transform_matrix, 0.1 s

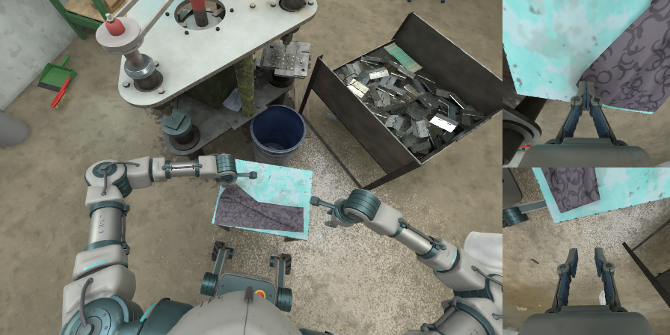R 420 -249 606, -2 0 -100, 99 -16 -2, 29. L 504 135 509, 0 0 -100, -99 -17 0, 0. Base. Head 10 69. Camera 280 9 1350, 35 6 -93, 17 -98 0
right matrix: 0.164 0.986 -0.018 0.420 0.986 -0.165 -0.002 -0.249 -0.005 -0.018 -1.000 0.606; gripper: 0.029
left matrix: 0.170 -0.985 0.000 0.504 -0.985 -0.170 0.004 0.135 -0.003 -0.001 -1.000 0.509; gripper: 0.000
base: 0.000 0.000 0.000
head: 0.175 1.200

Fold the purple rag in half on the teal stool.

right matrix: 0.164 0.986 -0.018 0.420 0.986 -0.165 -0.003 -0.249 -0.006 -0.017 -1.000 0.606
left matrix: 0.170 -0.985 -0.001 0.510 -0.985 -0.170 0.004 0.136 -0.004 0.000 -1.000 0.509
